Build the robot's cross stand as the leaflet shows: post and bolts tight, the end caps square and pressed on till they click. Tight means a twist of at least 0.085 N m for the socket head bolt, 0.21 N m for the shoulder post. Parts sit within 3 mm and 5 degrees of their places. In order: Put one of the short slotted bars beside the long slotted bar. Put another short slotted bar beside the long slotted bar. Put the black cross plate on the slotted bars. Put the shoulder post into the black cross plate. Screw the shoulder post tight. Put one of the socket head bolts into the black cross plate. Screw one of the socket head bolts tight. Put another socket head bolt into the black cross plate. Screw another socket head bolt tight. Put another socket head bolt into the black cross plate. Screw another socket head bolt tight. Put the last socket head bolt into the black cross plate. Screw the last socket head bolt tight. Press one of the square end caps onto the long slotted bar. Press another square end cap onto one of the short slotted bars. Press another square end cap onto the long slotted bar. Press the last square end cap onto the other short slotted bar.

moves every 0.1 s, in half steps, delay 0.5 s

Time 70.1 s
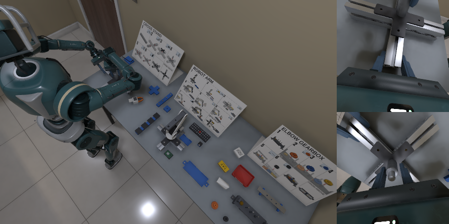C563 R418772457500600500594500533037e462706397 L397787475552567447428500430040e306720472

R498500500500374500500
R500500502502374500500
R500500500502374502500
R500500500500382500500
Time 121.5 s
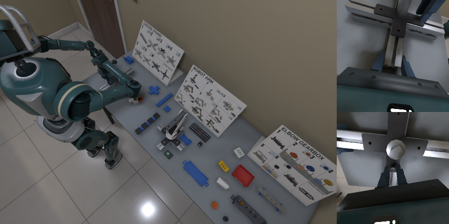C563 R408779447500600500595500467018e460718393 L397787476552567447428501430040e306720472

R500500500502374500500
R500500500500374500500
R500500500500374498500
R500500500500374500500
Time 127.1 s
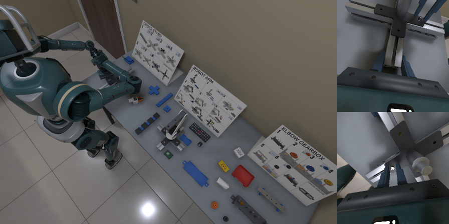C563 R408779446501600500584499554018e461712396 L397787476552567447428501430040e306720472

R500500498500374500500
R500500500500376500500
R500500500502376500500
R500500500502380500500
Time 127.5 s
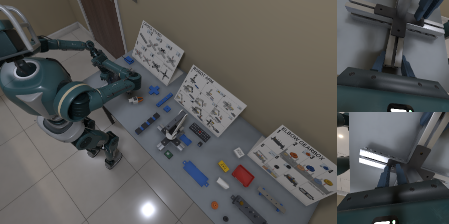C563 R408779447500600501511499599018e462707398 L397787476552567447428501430040e306720472

R500500498500406500500
R498498500500440500482
R500500500500472500500
hold
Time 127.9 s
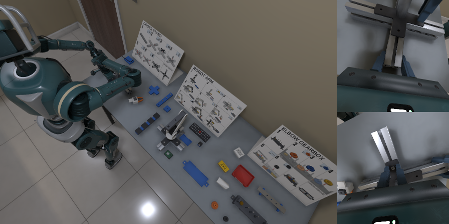C563 R408779446500600500429500570018e462702400 L397787476552567447428501430040e306720472

hold
R500500500500508500500
R500500500500550500500
R500500500500596500500
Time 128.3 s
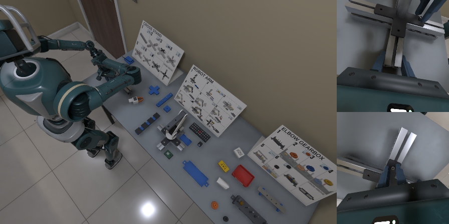C563 R408779447500600500401500511013e462699401 L397787476552567447428501430040e306720472

R500500500498620500500
R500500500498624500500
R500500500498626500500
R502500500500626500500
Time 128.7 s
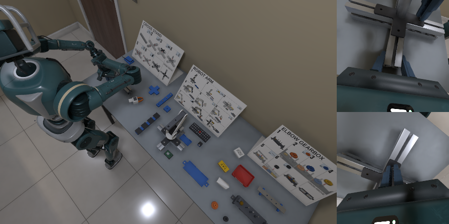C563 R408779447500600500400500509007e462699401 L397787476552567447428501430040e306720472

R502500500500626500500
R502500500500626500500
R502500500498626500500
R500500500500626502500
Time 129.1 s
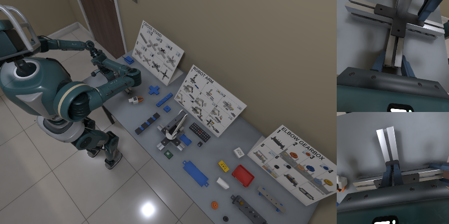C563 R408779447500600500434500575007e462703400 L397787476552567447428501430040e306720472

R500500500500626500500
R500500500500626500500
R500500502498624502500
R500500502500624502500
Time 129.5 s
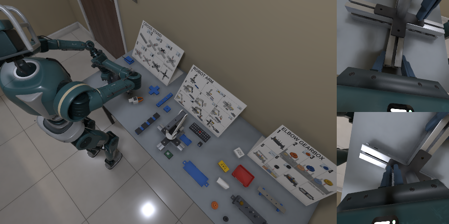C563 R408779447500600500518499598007e462707397 L397787476552567447428501430040e306720472

R500500502500626500500e495522490
R500500502500626500500
R500500502500626502500
R500500502500620502500
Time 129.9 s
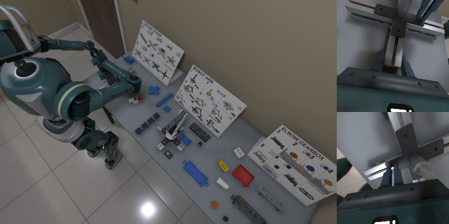C563 R408779446501600500588499547007e461713395 L397787476552567447428501430040e306720472

R500500502500592500500
R500500502500558500500
R500500502500528500500
hold
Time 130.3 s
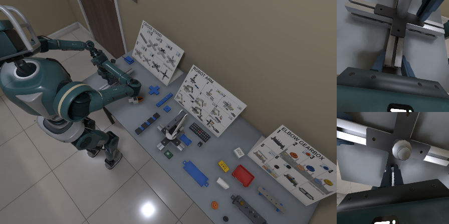C563 R408779446500600500592500460007e460718393 L397787476552567447428501430040e306720472

hold
R500500502502500500511
hold
R500500500
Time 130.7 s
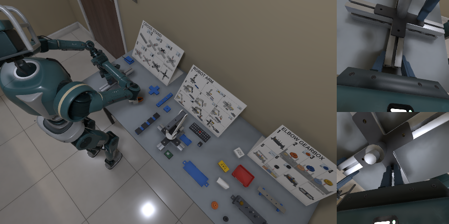C563 R408779446500600500548500412007e458723391 L397787476552567447428501430040e306720472

hold
R500500498500490500500
R500500500500450500500
R500500500500404500500
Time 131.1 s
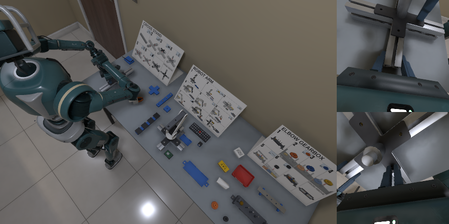C563 R408779447501600500543500410011e458723391 L397787476552567447428501430040e306720472

R500500500500380500500
R498500498500374500500
R498500500500374500500
R500500500502374500500
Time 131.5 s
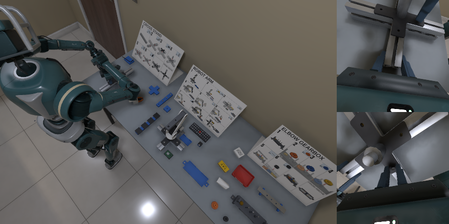C563 R408779447501600501545500411018e458723391 L397787476552567447428501430040e306720472

R500500500502376500500
R500498500500376500500
R500498500500374500500
R500500500500374500500
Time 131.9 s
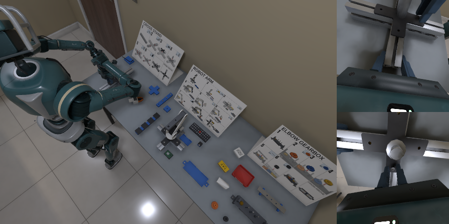C563 R408779446500600500595500467018e460718393 L397787476552567447428501430040e306720472

R500500498502374500500
R498500500502374500500
R500500500500374500500
R500500500500376500500
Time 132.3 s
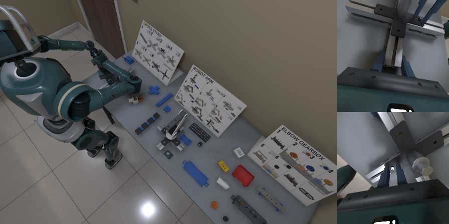C563 R408779447500600500585500553018e462712396 L397787476552567447428501430040e306720472

R500500500500376500500
R500500500502374500500
R500500500502374500500
R500500498500380500500
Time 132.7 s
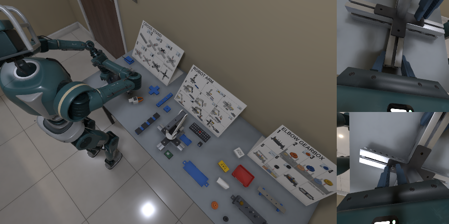C563 R408779447500600501510499599018e462706398 L397787476552567447428501430040e306720472

R500500500500408498500
R500500500500440500482
R500500500500472500500
hold
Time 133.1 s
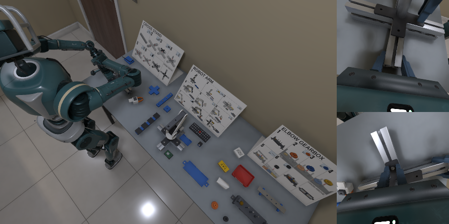C563 R408779447500600500429500570018e462702400 L397787476552567447428501430040e306720472

hold
R500500500500508500500
R500500500500550500500
R500500500500596500500
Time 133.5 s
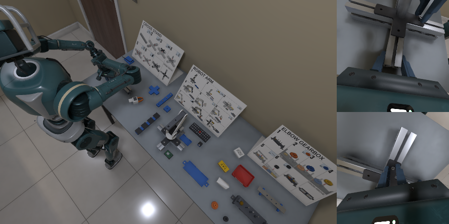C563 R408779447500600500401500511013e462699401 L397787476552567447428501430040e306720472

R500500500500620500500
R502500500500624500500
R502500500500626500500
R502500500498626500500
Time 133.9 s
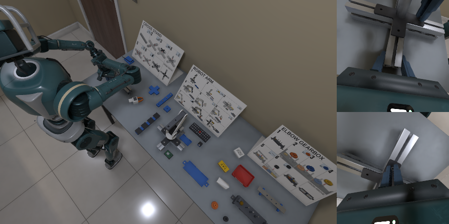C563 R408779447500600500400500509007e462699401 L397787476552567447428501430040e306720472

R502500500498626500500
R502498500500626500500
R502498500500626500500
R500498502498624500500
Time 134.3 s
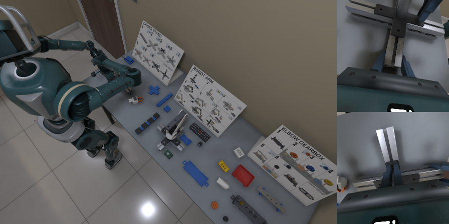C563 R408779447500600501434500575007e462703400 L397787476552567447428501430040e306720472

R500498502498624500500
R500498502500626500500
R500498502500626500500
R500498502500626500500
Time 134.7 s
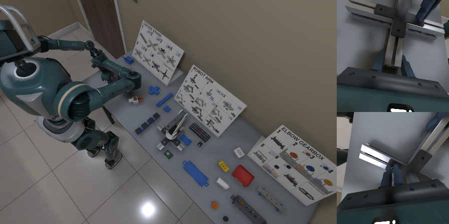C563 R408779446500600501518499598007e462707398 L397787476553567447429501430040e306720472

R500498502500626500500
R500498502500626502500
R500498502500624502500
R500498502500620500500
